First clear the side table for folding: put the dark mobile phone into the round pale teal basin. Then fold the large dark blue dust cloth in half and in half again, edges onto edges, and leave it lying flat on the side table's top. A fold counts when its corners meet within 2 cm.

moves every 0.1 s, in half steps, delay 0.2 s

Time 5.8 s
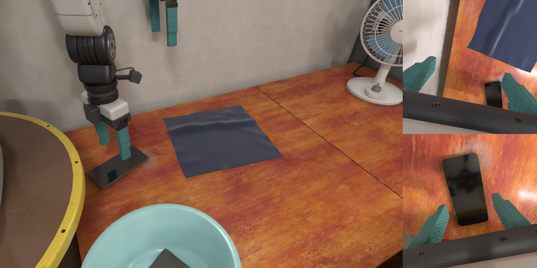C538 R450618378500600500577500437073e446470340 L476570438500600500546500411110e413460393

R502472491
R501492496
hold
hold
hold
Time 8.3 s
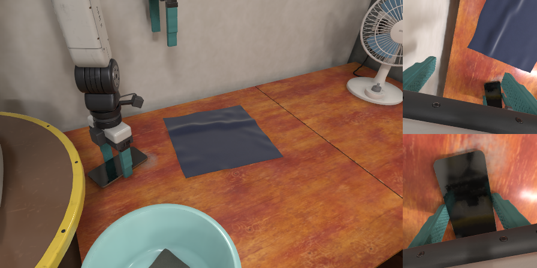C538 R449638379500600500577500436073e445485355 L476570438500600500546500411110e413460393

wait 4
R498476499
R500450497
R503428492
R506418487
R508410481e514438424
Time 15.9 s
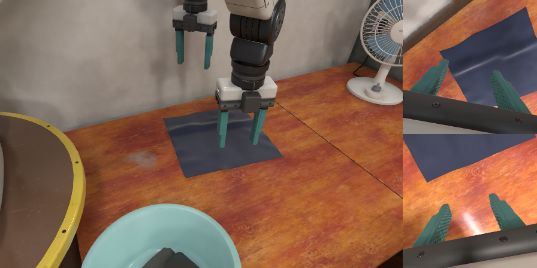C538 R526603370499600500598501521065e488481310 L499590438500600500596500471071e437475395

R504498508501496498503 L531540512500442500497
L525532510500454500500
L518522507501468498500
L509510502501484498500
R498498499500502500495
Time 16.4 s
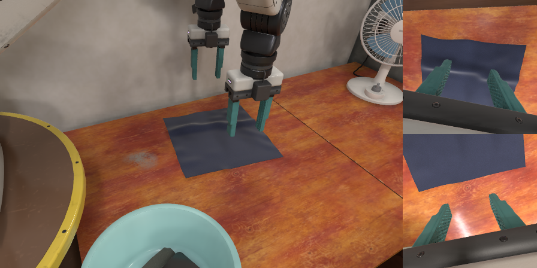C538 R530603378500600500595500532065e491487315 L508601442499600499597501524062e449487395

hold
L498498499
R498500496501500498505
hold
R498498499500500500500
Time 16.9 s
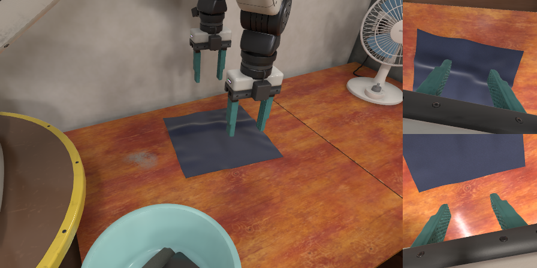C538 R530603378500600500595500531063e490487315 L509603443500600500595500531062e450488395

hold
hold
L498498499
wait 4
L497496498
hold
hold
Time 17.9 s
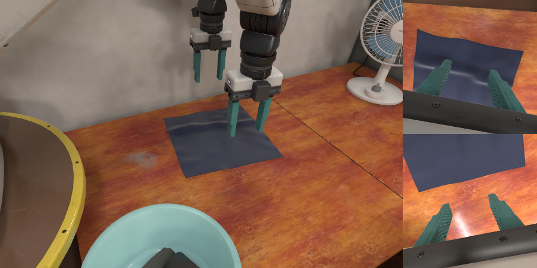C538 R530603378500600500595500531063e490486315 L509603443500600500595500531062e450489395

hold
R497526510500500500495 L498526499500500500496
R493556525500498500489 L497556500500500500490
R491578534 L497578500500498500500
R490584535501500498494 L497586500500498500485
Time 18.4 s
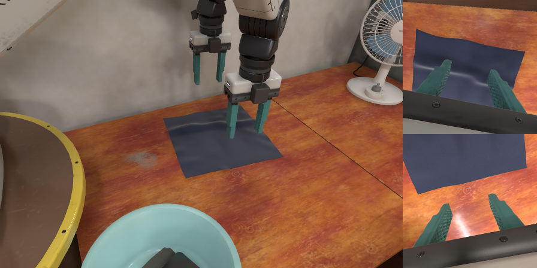C538 R530607380500600500595500531062e491488316 L509607443500600500595500531062e451489395

R487588536 L497588500
R489584533500498500500 L497582500
R491568521500498500500 L497566500
R497550508 L498550499
R499536502 L498536499
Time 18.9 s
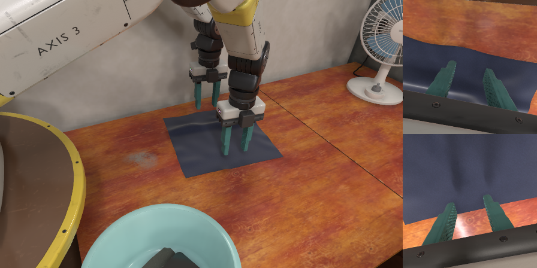C538 R527630390499600499595501532047e495504329 L508630443499600499595501532047e457503400

R498528499 L498528499501500498503
R498514499 L498516499
R498504499
L498502499500500500497
hold
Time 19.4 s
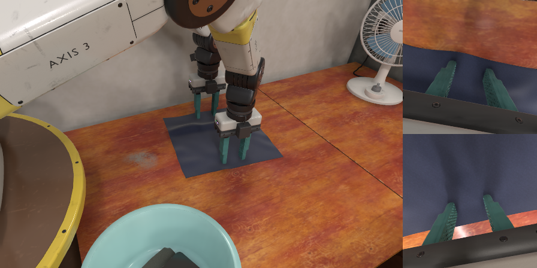C538 R527637390500600500595500532046e496511332 L508637444500600500595500532047e459509401

L497502498
hold
hold
hold
hold
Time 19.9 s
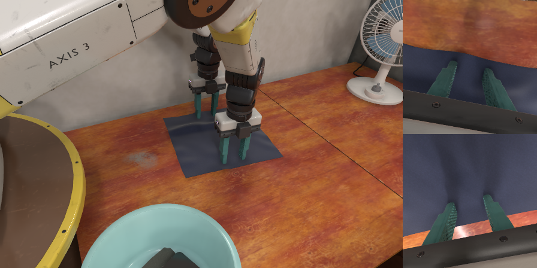C538 R527637390500600500595500532046e496511332 L508637444500600500595500532044e459509401

R498504496500500500490 L498502496500500500490
R498504496500500500490 L498502496500500500490
R499504494502500501490 L499502494500500500490
L499502494500500500490
R499504494500500500500 L499502494500500500490
R498504493500500500490 L499502494
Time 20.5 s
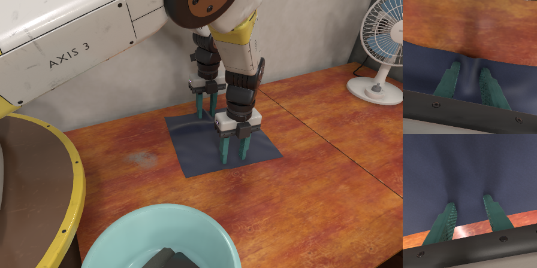C538 R527637390500600500595500532046e496511332 L508637443500600500595500532034e459509401

R498504493500500500490 L499502494500500500490
R498504493500500500490 L498502493500500500490
R499504492500500500490 L498502493499500502491
R501504493500500500492 L499502494499500502493
R499504494499500502492
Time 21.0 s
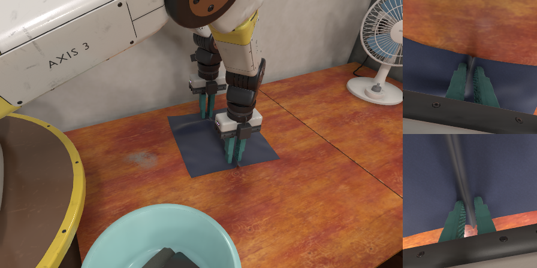C538 R527637390500600500595500532017e496510331 L509637443500600501595500532014e459509400

R498504496500500500495 L498502496498500499495
R498504496500500500500
L498502496500500500500
hold
hold
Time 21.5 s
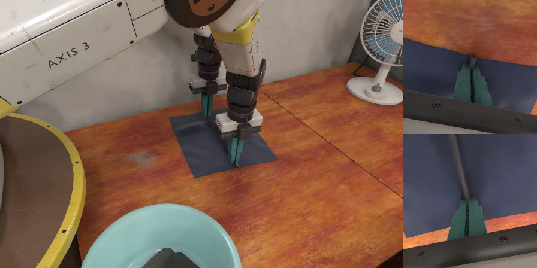C538 R527637389500600500595500532003e496510331 L509637443500600500595500532002e459509400

R499480492 L497478500
R500452490 L495452503
R501424493 L496424505
R498410493 L497408500
R498400496 L498400499
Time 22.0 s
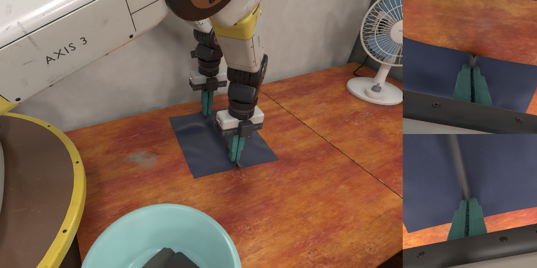C538 R528633388500600500595500532002e496507329 L509633443500600500595500532002e458505400

R500398497 L500398497
R499398492500506500500 L505398494500504500500
R501406483500512500500 L514404488500512500500
R503436467499522502500 L530434475499524502500
R503470454499532502500 L546470462499532502500
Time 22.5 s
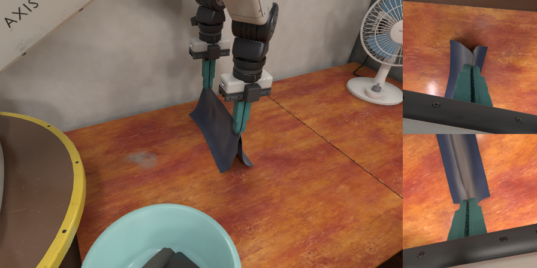C538 R528606387500600501595500531002e490491322 L509606443500600500595500531002e451490395

R505490443500538500500 L556492452500536500500
R504496437500536500500 L564498446500536500500
R505498430500530500500 L571498439501532498500
R505498433500524500500 L572500435501524498500
R505498443499516502500 L562498442500516500500
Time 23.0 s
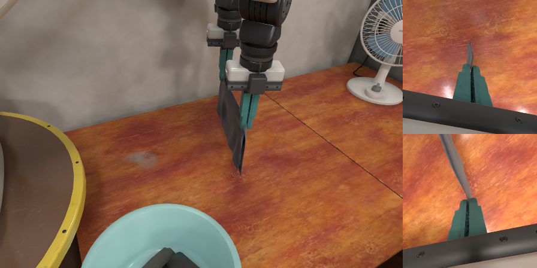C538 R529598374500600500600500503002e486481314 L522597433500600500600500503002e455491390

R501498457499510502500e507496475 L549498455500510500500
R499498476 L526500474
R499498492
hold
hold
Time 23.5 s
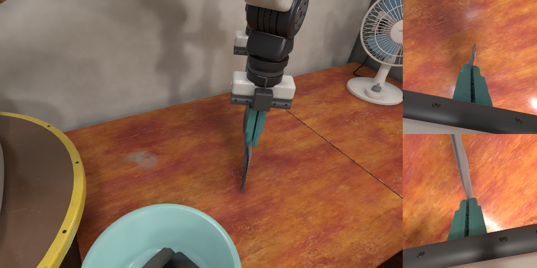C538 R530598361500600500599500489002e486477306 L537598420499600500599501489002e462498385

hold
hold
L498498499
hold
hold
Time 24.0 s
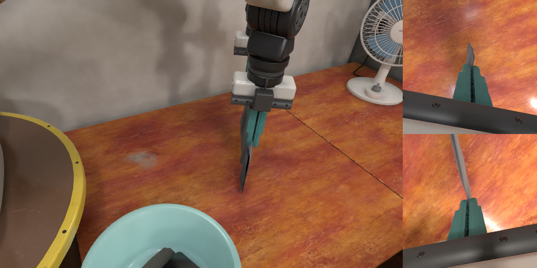C538 R531598361499600500599500489002e486477306 L537598420500600500599500489002e462498385

hold
hold
hold
hold
hold
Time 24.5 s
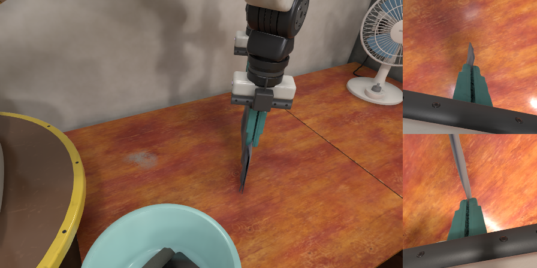C538 R531598361500600500599500489002e486477306 L537598420500600500599500489002e462498385

hold
hold
R482522501 L479520501
R459544503 L459542503
R441546507501500498500 L443546508
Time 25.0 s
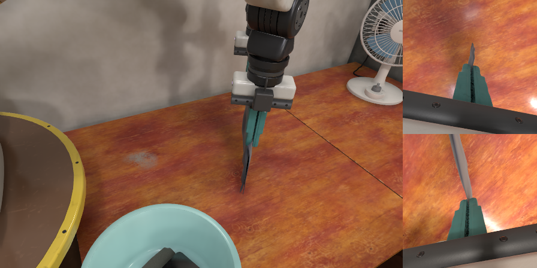C538 R531598361499600500599500489002e486477306 L537598420500600500599500489002e462498385

R431538509 L430538508
R423530507 L421530509
R419526509 L419526509
R419526509 L419526509
R421532509 L421532509
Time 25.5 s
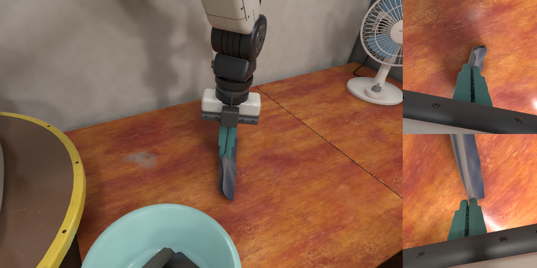C538 R515609363500600500599500489002e483476311 L522609422500600500599500489002e456491387

R425540507 L425540507
R431548506 L431546506
R438552507 L438552507
R442554505 L444554506
R448550505 L448550505
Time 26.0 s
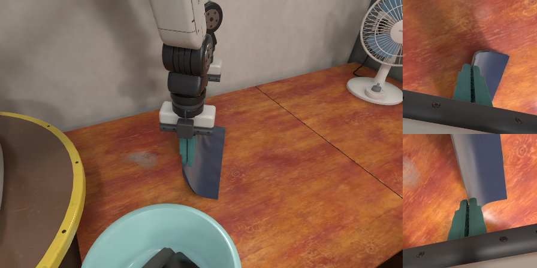C538 R494619366500600500599500489002e477476322 L501619424500600500599500489002e450486391

R453546504500500500514 L455544502500500500514
R462536503500500500507 L462536503500500500507
R465526503500500500531 L465528503500502500531
R468510502 L466510504
R470496502500500500540 L470494502500500500540
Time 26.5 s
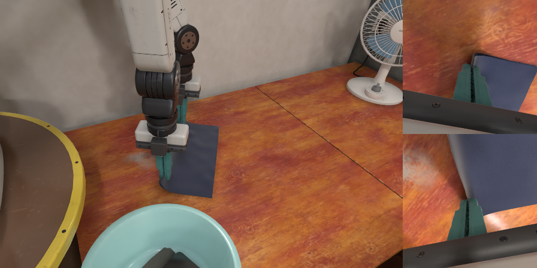C538 R481633367500600500599500489002e472482336 L488632425500600500599500489002e450490397

R473474502 L473472502500500500540
R478454503500498500500 L474454500500502500540
R495434506500490500500 L479434494500510500520
R517426511500478500500 L484426485502522501500e458448485
R542442518500460500500 L486442473502540501500e460458489
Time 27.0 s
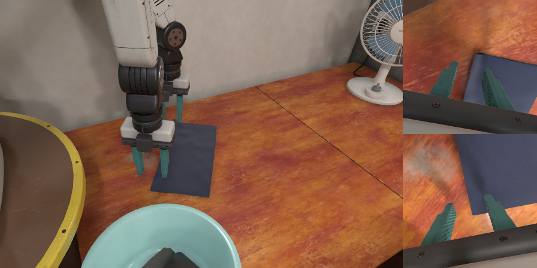C538 R474629368500600500599500489050e466478337 L480629426500600500599500488049e444485398

R560466525500446500500 L482464465500554500500e471470492
R569476529500440500500 L483474461500558500500e475476493
R569476529500440500500 L484476459500560500500
R566476530502442501500 L483476461499560502500
R566476530502440501500 L481476462499558502500
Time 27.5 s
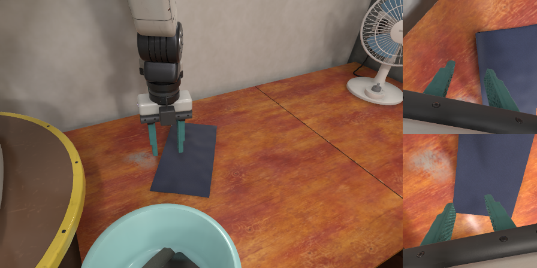C538 R486615374500600500596500529050e475476324 L476615419500600501587500451050e434473395

R567478528500440500500 L481476462500558500500
R568476531501440498500 L483476461500560500500
R568476531501440498500 L483474461500560500500
R567476528500442500500 L483476461499558502500
R564478528501442498500 L481476462499558502500
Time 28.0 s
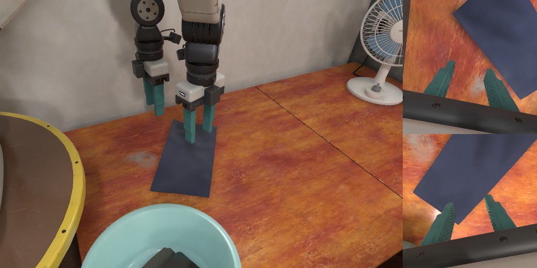C538 R504609383499600500565500576050e487484318 L471609409500600500546500411050e426467393

R563478527501444498500 L485478465500554500500
R549482521501456498500 L485482470500544500500
R534488515500468500500 L489486478500532500500
R518492507500482500500 L494492488500516500500
hold
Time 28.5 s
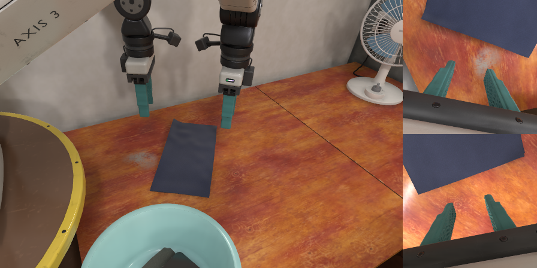C538 R521603391499600500519500598050e495494317 L467603400500600500496500400050e418462390

hold
hold
R480528502501502506528 L518528497498500493528
R462558503503502512500 L539558496498500486500
R452580505503500518500 L554578497498500480500
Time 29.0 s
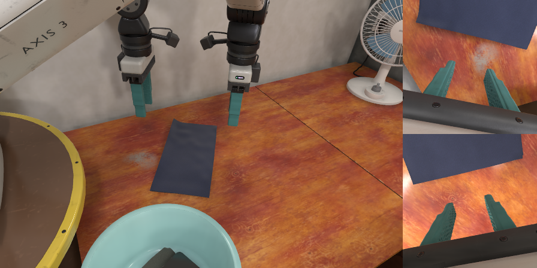C538 R524603392499600500511500599050e496496317 L467602398500600500489500401050e417461390

R447586506504500521500 L561586495497502478500
R444588506504502521500 L559588496497500478500
R452582505503502518500 L553582494498500480500
R470566502501500511500 L534566496500500487500
R487550500 L511550499
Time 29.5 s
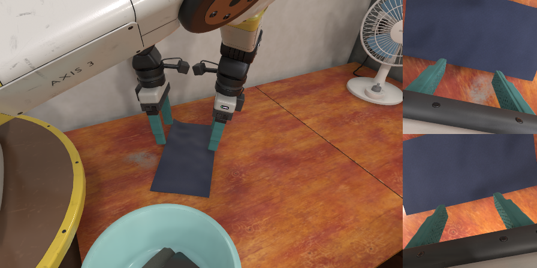C538 R511624394483599502512500599078e502509320 L481623397517599497488499401078e435475396

R494538498502500501500 L503538500
R497532498 L500532500
R500518497 L498520499
hold
R500514497
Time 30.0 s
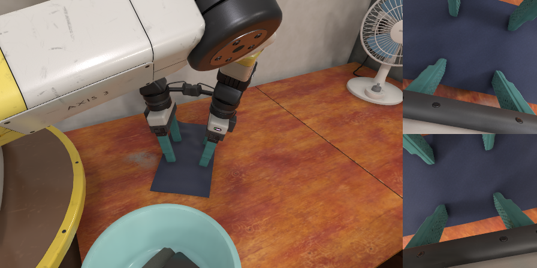C538 R507637394477597503512500599078e504519322 L485637397522598497488500401078e447485396

hold
R500514497500500500490 L498512499500500500490
hold
R497514498500500500490 L497512498501500498490
L496512499
R495514496500500500490 L494512501500500500490
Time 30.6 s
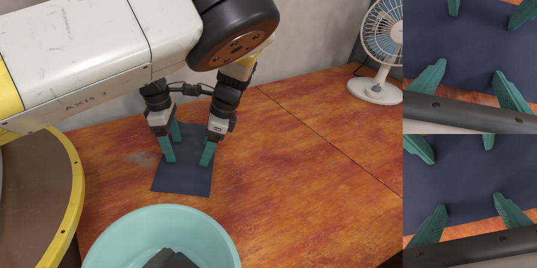C538 R507637394477597503512500599078e504520323 L485637397522597497488500401072e447486396

R494514498500500500490 L494512501500500500490
R494514498500500500490 L493512499500500500490
R492514497500500500490 L493512499500500500490
R492514497500500500490 L491512498502500501490
R492514497499500502490 L490512500500500503490
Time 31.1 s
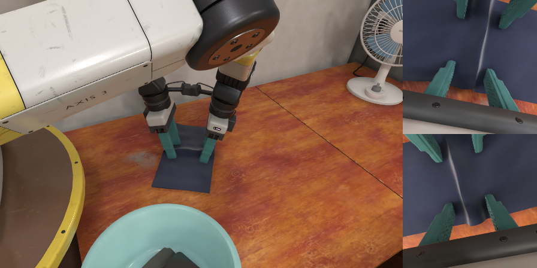C538 R507637394478597503512500599050e504519323 L485637397523597497488500401050e447485396

R492514497500500503490 L490512500499500502490
R491514495502500501490 L490512500500500500490
R491514495500498500490 L491512498502500501490
R491514498499498502490 L490512500500500503490
R490514500499500502490 L492512501499500502490
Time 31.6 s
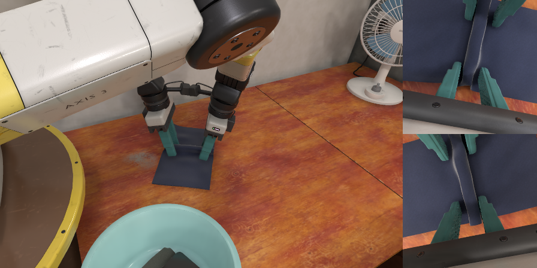C538 R506637394478598503513500599026e504519323 L485637397523597497487500401023e447485396

R491514498502500501490 L492512501500500500490
R494514498502500501491 L492512501502500501493
R494514498500500500492 L493512499500500503493
R496514499500500500493
R496514499499498502493
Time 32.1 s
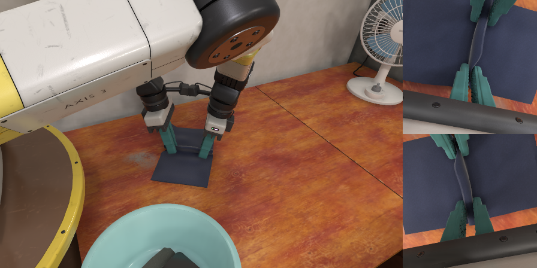C538 R506637394478597503513500599014e504519323 L484637397523597497487500401008e447485396

R496514499500498503493
R496514499502500501500
hold
hold
R494498498 L493496499
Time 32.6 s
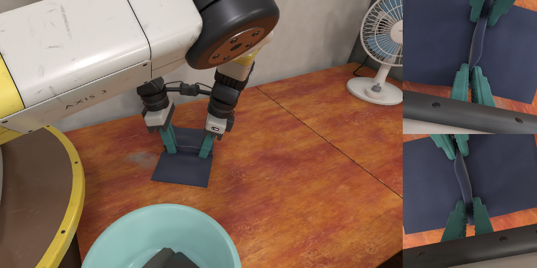C538 R506637394478597503513500599014e504519323 L484637397523597497487500401008e446485396

R494484498 L493482499
R497468498 L496468499
R498460499 L496462499
R498462499 L498462499
R498466499 L498468499
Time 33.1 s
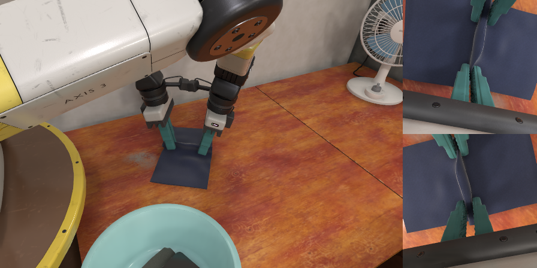C538 R505632394477597503512500599013e503516322 L484632397523597497487500401006e444482396

R500480497e502500494 L498480499
hold
hold
hold
R497510500 L498512499
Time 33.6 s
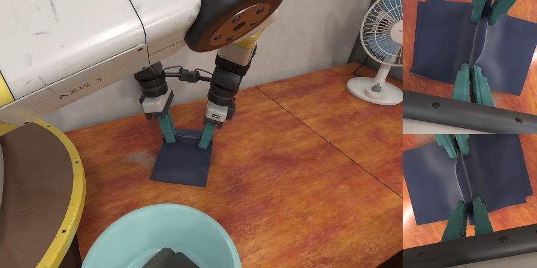C538 R505627394477597503512500599013e503513320 L484627397522597497487500401006e438477396

R498524499 L498526499
R498532499 L498530499
R498530499 L498528499
R498528499 L498528499
R500526497 L498526499
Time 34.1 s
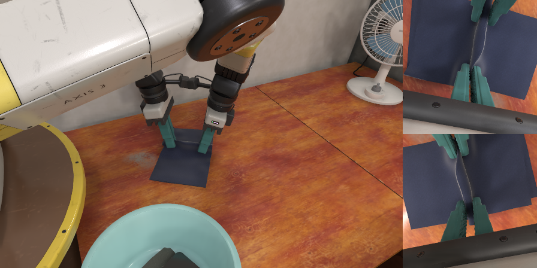C538 R505633394477597503512500599013e503516321 L484632397522597497487500401006e442481396

R501516498 L498516499
hold
hold
hold
hold
R500504497500500500514 L498502499500500500510
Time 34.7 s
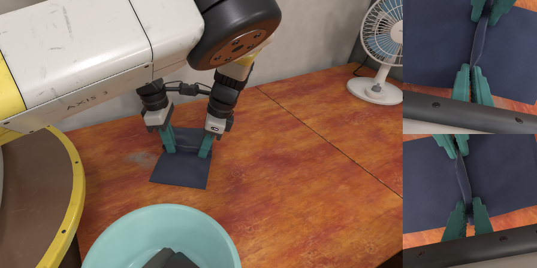C538 R505637394477597503512500599013e504519322 L484637397523597497487500401006e446485396

R498506499500500500515 L498504499500500500522
R499506502 L499504502
R501506506501500498527 L498502506500500500534
R499506507 L500502510
R500506510500500500512 L501502511500498500516
R499506514 L502502514
R497506513500500500510 L502502514500500500510
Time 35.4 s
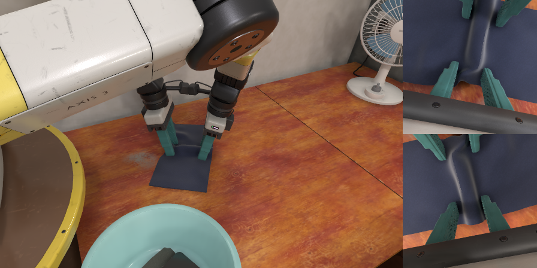C538 R506637396478597503513500599050e504519323 L484637399523597497487500401050e445485398

R497506513 L499502514
R498506512500500500508 L499502514500500500509
R500506513 L502502514
R500506513500498500507 L502502514500500500506
R498506512 L500502513
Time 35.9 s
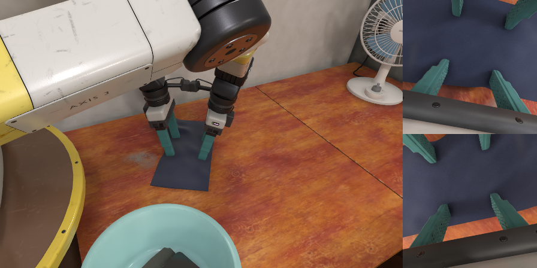C538 R506637400478597503513500599069e503521326 L484637403522597497488500401070e443486401

R497506510500500500500 L500502510
R497506510 L500502510
R497502508 L498498509
R496480502 L499478504
R497458500 L500456500
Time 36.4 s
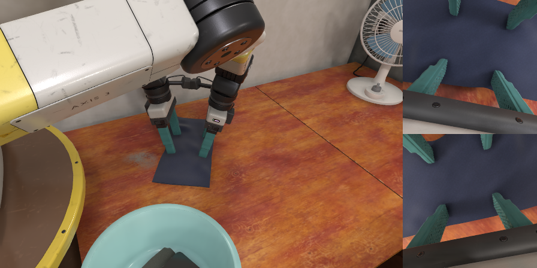C538 R507637403478597503512500599075e502523329 L485637406522597497488500401076e442487404

R498446499 L498446499
R497450498 L498450499
R500470497 L498470499
hold
R498498499
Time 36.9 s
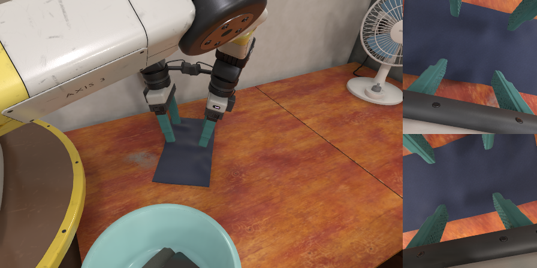C538 R506626403478597503512500599076e501517327 L485626407522597497488500401076e434480404

hold
hold
L500498497
hold
L501498496
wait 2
